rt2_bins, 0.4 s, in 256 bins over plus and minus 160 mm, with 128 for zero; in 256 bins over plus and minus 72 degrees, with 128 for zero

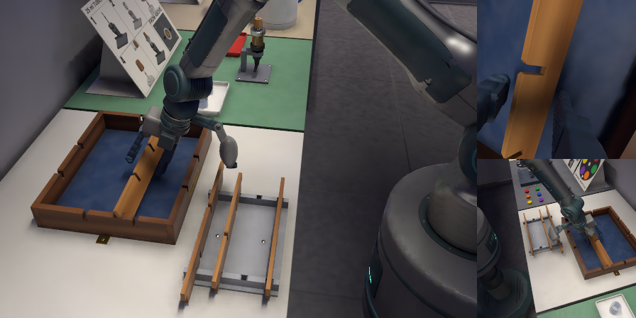R 672 -99 893, 34 5 -94, -93 -14 -34, 57. Camera 242 648 1597, 23 -74 -63, -95 -31 1

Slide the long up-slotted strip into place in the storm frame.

0 126 128 128 128 128 128 92
